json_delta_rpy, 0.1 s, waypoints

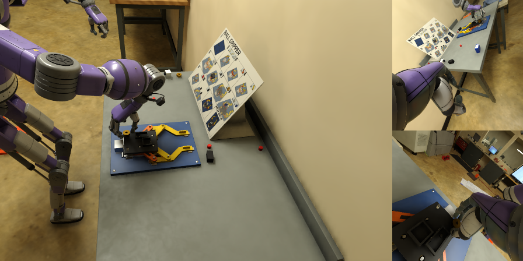R 424 -302 895, 0 0 -100, -96 -28 0, 28, tips 15 26 124, 24 69 126, 6 69 125, -10 40 66. L 326 311 957, -1 0 -100, -70 72 1, 17, tips 17 -25 107, 17 -69 108, 6 -44 74, -10 -40 66. Base. Camera 454 -982 1575, 23 68 -70, 97 -22 10

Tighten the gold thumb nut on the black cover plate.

{"right": {"position": {"x": -0.1, "y": 1.1, "z": -0.9}, "rotation": {"roll": -0.4, "pitch": -0.2, "yaw": 2.8}, "grip": 0.30, "thumb": {"thumb_x": -0.1, "thumb_y": -1.1, "thumb_z": 0.2}, "index": {"index_x": 0.0, "index_y": 0.2, "index_z": 0.0}, "middle": {"middle_x": -0.9, "middle_y": -0.9, "middle_z": 0.0}, "ring": {"ring_x": 0.0, "ring_y": 0.1, "ring_z": -0.3}}, "left": {"position": {"x": 1.0, "y": -0.3, "z": 0.0}, "rotation": {"roll": 0.0, "pitch": 0.0, "yaw": -0.2}, "grip": 0.18, "thumb": {"thumb_x": 0.1, "thumb_y": 0.5, "thumb_z": 0.0}, "index": {"index_x": 0.6, "index_y": -0.9, "index_z": -0.2}, "middle": {"middle_x": 0.0, "middle_y": -0.4, "middle_z": 0.0}, "ring": {"ring_x": 0.0, "ring_y": -0.3, "ring_z": -0.5}}, "base": {"forward": 0.5, "left": 0.7, "turn_left": 0.0}}
